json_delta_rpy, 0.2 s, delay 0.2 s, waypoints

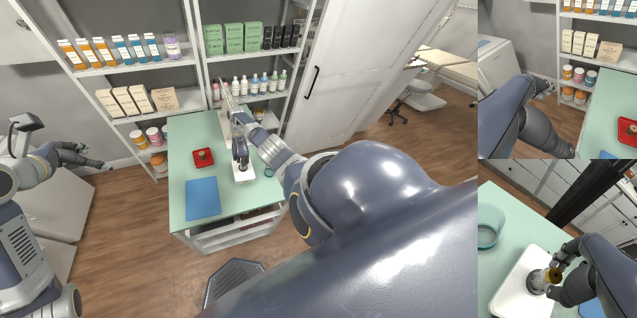R 484 -361 109, 0 0 -100, -91 41 0, 23, tips 15 26 125, 24 64 126, 6 64 126, -10 40 66, -21 39 59. L 559 113 411, 24 -54 -81, -93 -35 -4, 96, tips 15 12 123, 21 -106 124, 4 -106 125, -13 -107 122, -28 -104 102. Base. Head -36 52. Camera 95 -45 760, 50 -37 -79, -59 -81 0

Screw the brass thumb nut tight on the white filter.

{"right": {"position": {"x": 0.6, "y": -0.4, "z": -0.3}, "rotation": {"roll": 0.0, "pitch": 0.1, "yaw": -4.7}, "grip": 0.08, "thumb": {"thumb_x": 0.0, "thumb_y": 7.0, "thumb_z": -2.0}, "index": {"index_x": -0.5, "index_y": -6.5, "index_z": -1.5}, "middle": {"middle_x": 0.0, "middle_y": -3.4, "middle_z": -2.1}, "ring": {"ring_x": 0.0, "ring_y": 0.1, "ring_z": -0.1}, "little": {"little_x": -0.4, "little_y": 0.2, "little_z": -0.8}}, "left": {"position": {"x": 0.3, "y": 0.4, "z": -0.2}}, "base": {"forward": -0.1, "left": 0.3, "turn_left": 0.0}, "head": {"pan": 0.0, "tilt": -0.1}}
